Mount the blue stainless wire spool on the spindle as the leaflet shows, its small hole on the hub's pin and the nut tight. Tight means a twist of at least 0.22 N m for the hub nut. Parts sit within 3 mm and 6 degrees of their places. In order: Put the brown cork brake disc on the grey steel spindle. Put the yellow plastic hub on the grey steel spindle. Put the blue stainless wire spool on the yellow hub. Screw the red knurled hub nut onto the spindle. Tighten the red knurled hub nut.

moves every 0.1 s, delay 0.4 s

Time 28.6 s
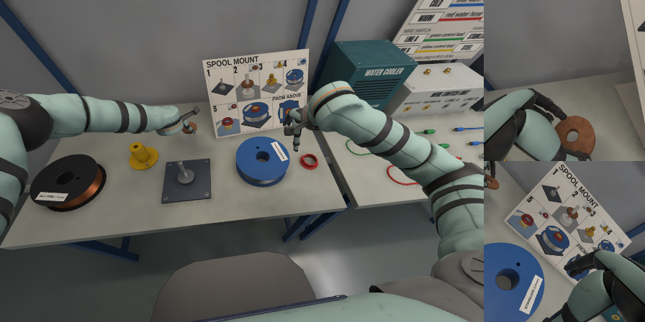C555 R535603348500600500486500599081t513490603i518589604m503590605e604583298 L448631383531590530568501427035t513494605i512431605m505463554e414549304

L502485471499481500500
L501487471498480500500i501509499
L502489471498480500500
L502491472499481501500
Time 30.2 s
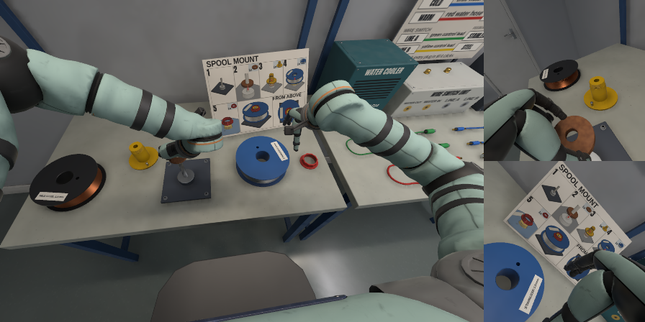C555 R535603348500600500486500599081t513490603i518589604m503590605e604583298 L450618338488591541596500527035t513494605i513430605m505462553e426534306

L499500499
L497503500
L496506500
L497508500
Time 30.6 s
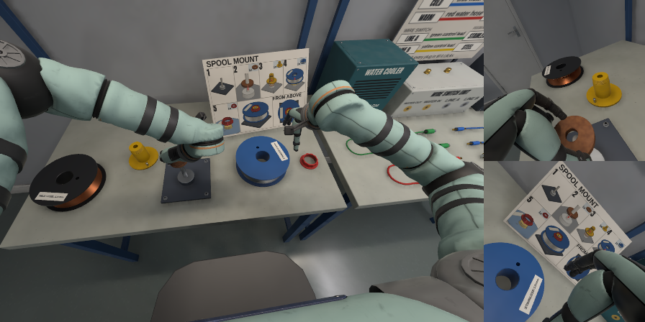C555 R535603348500600500486500599081t513490603i518589604m503590605e604583298 L450620338487591540596500529035t513494605i513430605m505462553e426536306

L499509499
L499510498
L499513498
L499518499
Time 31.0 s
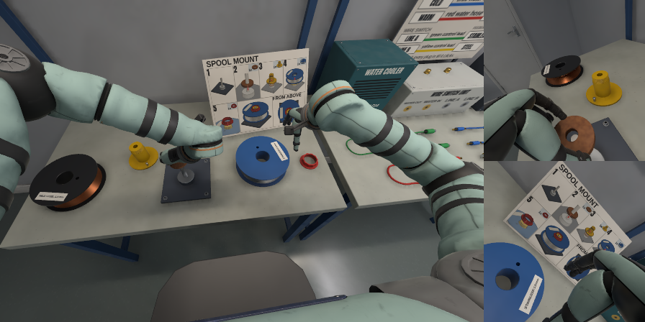C555 R535603348500600500486500599081t513490603i518589604m503590605e604583298 L449623338487591540596501529035t513494605i513430605m505462553e426537306

L499524499
L499527499e503527501
L499527498
L499522498
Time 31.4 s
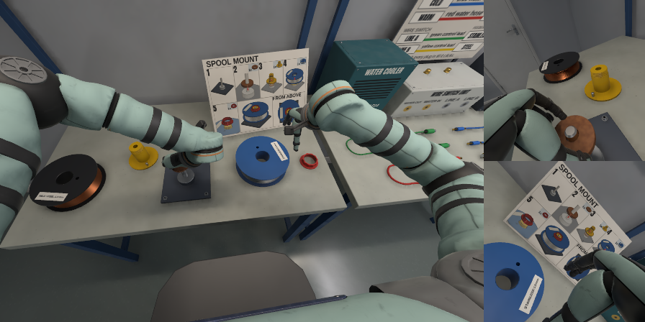C555 R535603348500600500486500599081t513490603i518589604m503590605e604583298 L449629338487591540596501529036t514494605i513431605m505462553e427541307

L499516498
L499512499
L499509499
L499504498
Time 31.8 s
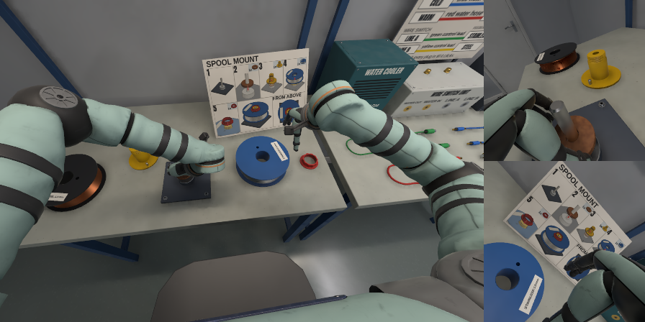C556 R535603348500600500486500599081t513490603i518589604m503590605e604583298 L449641338487591540596501529036t514495605i513431605m505462553e428552307

hold
hold
L499501499t499492500i500506500
Lt500497500i500502500
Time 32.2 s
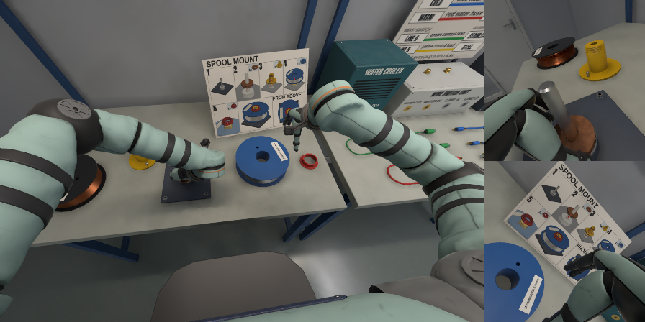C555 R535603348500600500486500599081t513490603i518589604m503590605e604583298 L449646338487591540596500529036t515495605i513431605m505462553e430557307

L499500499t500501500i500499500
Lt500502500i500499500
Lt500502500i500498500
Lt500502500i500498500
Lt499505500i500493500m500500501
Lt499510500i500488500m500501505
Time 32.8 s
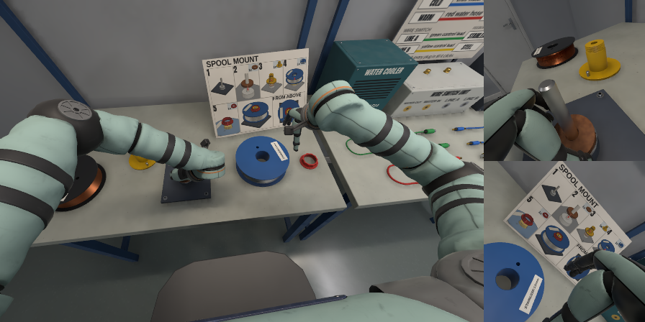C555 R535603348500600500486500599081t513490603i518589604m503590605e604583298 L449646338487591540596500529038t515496605i513429605m505462553e429557307

Lt498508500m500500505
Li500493500m500500505
Lm500500505
hold
Lm500501503
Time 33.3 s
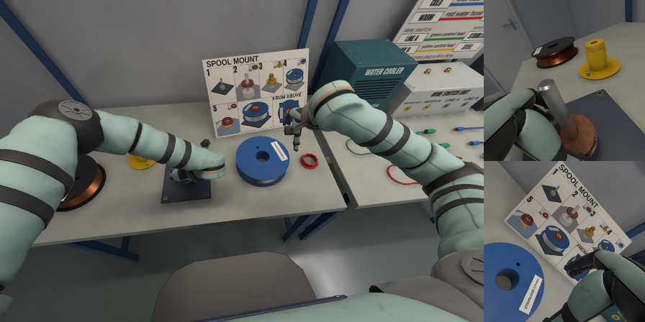C555 R535603348500600500486500599081t513490603i518589604m503590605e604583298 L449646338487591540596500529044t515500605i513425605m505462553e430557307

Lm500500502
L500497499
L499491499
L499484499
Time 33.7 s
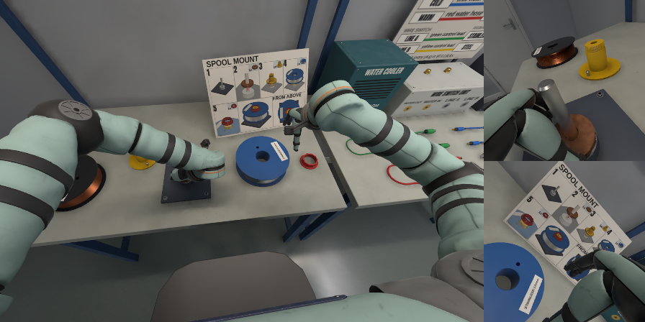C555 R535603348500600500486500599081t513490603i518589604m503590605e604583298 L449646338487591540596500529055t513506605i513415605m505463561e430557307

L500478499
L499471499
L499463499
L497459500
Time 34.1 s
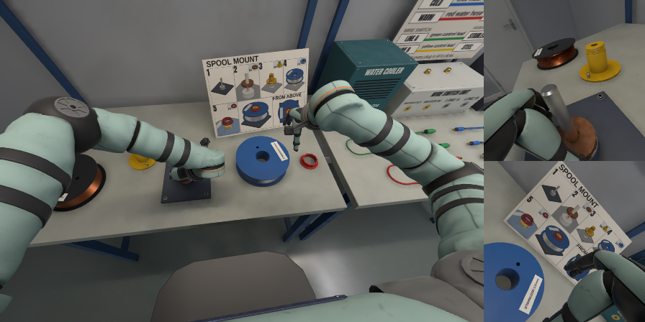C555 R535603348500600500486500599081t513490603i518589604m503590605e604583298 L449644338487591540596500529055t513506605i513415605m505463562e429556307

L486463506496500500500
L473470514493500498500
L462483520491499497500
L454495524489499497500e473501492
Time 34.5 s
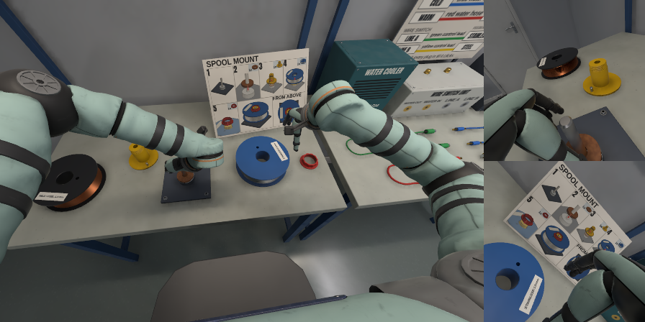C555 R535603348500600500486500599081t513490603i518589604m503590605e604583298 L449630338488591540596500529055t513506605i513415605m505463562e427546307

L452500525488500496500
L452501525488500496500
L452500524488500496500
L453502523489500497500
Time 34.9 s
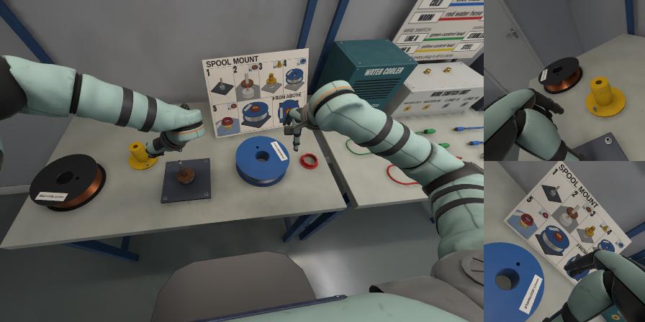C555 R535603348500600500486500599081t513490603i518589604m503590605e604583298 L436621345491595530596500529055t513506605i513415605m505463562e418535304

L458505522490501497500
L465510518492501497500
L477514511495500499500
L490514504
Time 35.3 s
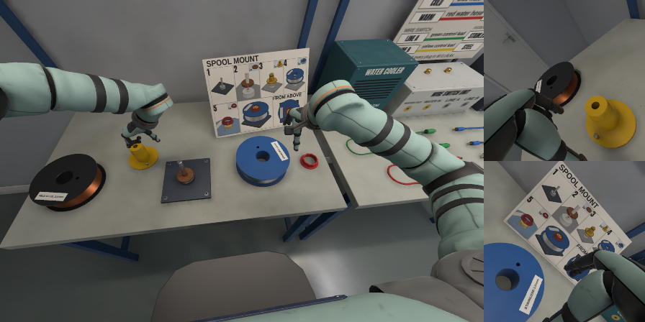C556 R535603348500600500486500599081t513490603i518589604m503590605e604583298 L415621355497599510595500530055t513506605i513415605m505463562e411538301

L497508500
L500502499
hold
hold
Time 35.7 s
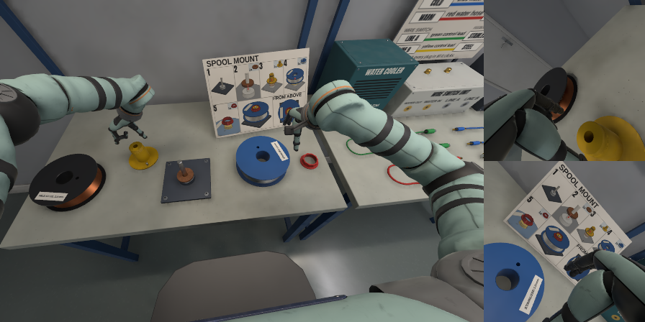C556 R535603348500600500486500599081t513490603i518589604m503590605e604583298 L403627362501600499595500530055t513506605i513415605m505463562e413547303

hold
hold
hold
L500498499
hold
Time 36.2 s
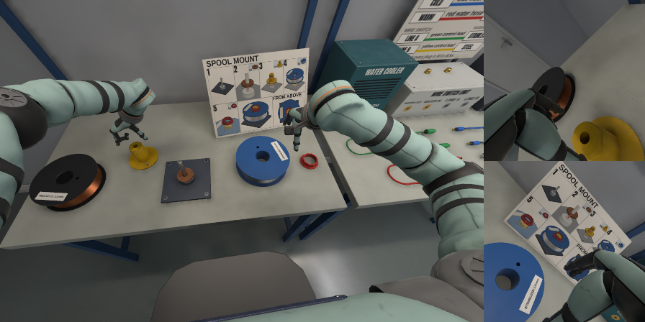C556 R535603348500600500486500599081t513490603i518589604m503590605e604583298 L402628362500600500596500530055t513506605i513415605m505463562e414550303

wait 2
Li501499500m500500504
Lt500502500i503498500m499496519
Lt500503499i506496499m499476537
Lt500504499i506496499m500456538
Lm501455524
Lm501466508
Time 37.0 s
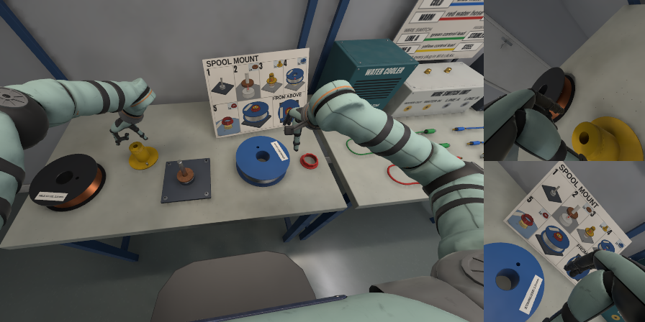C556 R535603348500600500486500599081t513490603i518589604m503590605e604583298 L402628362500600500596500530055t513506605i513415605m505463565e414550303

Lm501483500
hold
L500499499t500498501i500503501m500503500
L500504499t500496501i500505501m500505500
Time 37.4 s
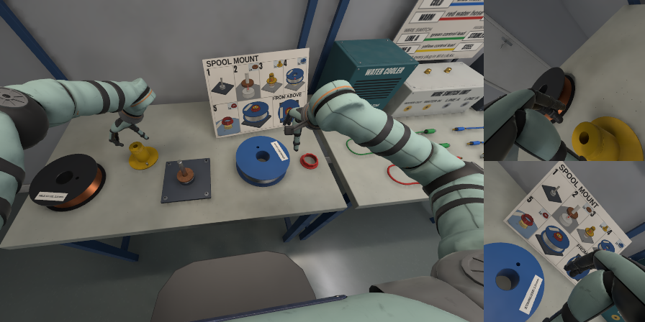C556 R535603348500600500486500599081t513490603i518589604m503590605e604583298 L402628362500600500596500530080t513510603i519412605m505422606e414550303

L500510498m500505500
L500516498t500495501i500503500m500505500
L499519499i501499499m500505500
L499521499t500497500i501498498m500505500
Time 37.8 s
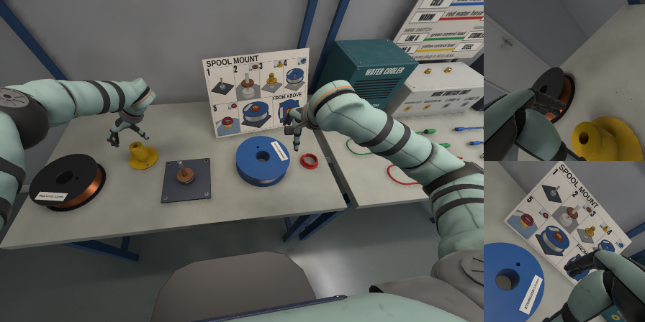C556 R535603348500600500486500599081t513490603i518589604m503590605e604583298 L402629362500600500596500530081t513510603i520413605m505413605e414550304

L500520499t500497500m500505500
L500516499m500505500
L500511498t500498499i500502499m500505500
L500505498t500496500i500505500m500505500
